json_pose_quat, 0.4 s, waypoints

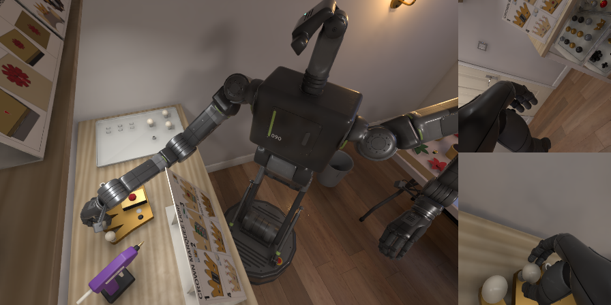R 552 -466 60, 0 0 -100, 51 -86 0, 35, tips 15 22 124, 24 71 125, 6 72 125, -10 41 57, -22 41 52. L 114 435 161, 35 27 -89, -77 63 -11, 60, tips 15 -9 124, 21 -84 125, 4 -84 125, -12 -85 122, -27 -84 111. Base. Camera 632 90 896, -58 -31 -75, -53 85 5
{"right": {"position": [0.552, -0.466, 0.060], "rotation": [0.000, -0.965, -0.263, 0.001], "gripper": 0.035, "thumb": [0.015, 0.022, 0.124], "index": [0.024, 0.071, 0.125], "middle": [0.006, 0.072, 0.125], "ring": [-0.010, 0.041, 0.057], "little": [-0.022, 0.041, 0.052]}, "left": {"position": [0.114, 0.435, 0.161], "rotation": [0.225, -0.428, 0.874, 0.045], "gripper": 0.060, "thumb": [0.015, -0.009, 0.124], "index": [0.021, -0.084, 0.125], "middle": [0.004, -0.084, 0.125], "ring": [-0.012, -0.085, 0.122], "little": [-0.027, -0.084, 0.111]}, "base": [0.000, 0.000, 0.000]}

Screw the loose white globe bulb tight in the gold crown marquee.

{"right": {"rotation": [0.001, -0.786, -0.618, -0.002], "gripper": 0.038, "thumb": [0.015, 0.019, 0.124], "index": [0.024, 0.073, 0.125], "middle": [0.006, 0.073, 0.125], "ring": [-0.010, 0.040, 0.065], "little": [-0.021, 0.040, 0.056]}, "left": {"position": [0.114, 0.434, 0.162], "gripper": 0.059, "index": [0.021, -0.084, 0.126], "ring": [-0.012, -0.086, 0.122], "little": [-0.028, -0.087, 0.109]}, "base": [0.000, -0.001, 0.000]}
